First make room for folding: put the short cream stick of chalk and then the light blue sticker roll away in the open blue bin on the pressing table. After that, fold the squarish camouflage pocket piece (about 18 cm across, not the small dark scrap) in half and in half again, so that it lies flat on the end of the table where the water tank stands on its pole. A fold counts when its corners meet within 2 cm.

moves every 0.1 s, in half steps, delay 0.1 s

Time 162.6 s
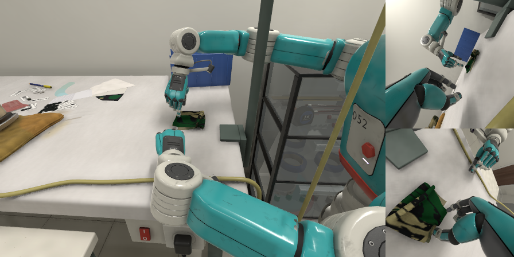C531 R487556370500594535467533412021t510509582i510552583m504529549r493527544l486526539e541520390 L484559331475570566494567426003t510478582i510460583m504471549r494473544l486474539e537548273

R507500493497536496500t499500500i500499500m500499500r500499500l501500500
R507500493498536498500t500505500i500493499m500500499r500500499l500500499
R507498495496536499500t500499500i500501500m500500501r500500501l500499500
R507498495496536499500
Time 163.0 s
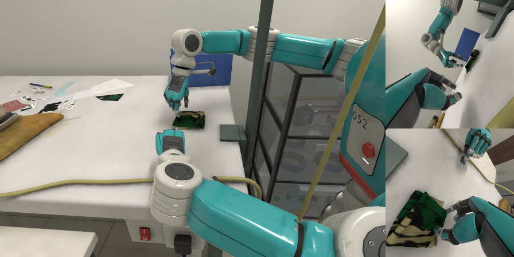C531 R487556368511594532445532423015t510513582i510548582m504529548r493527543l486526539e541520391 L484559331475570566494567426003t510478582i510460583m504471549r494473544l486474539e537548273

R507500493498536498500t500498500m500500501l500500501e499492494 Le495500509
R505500493497534496500
R505500495497534496500
R507500495498536498500r500500499
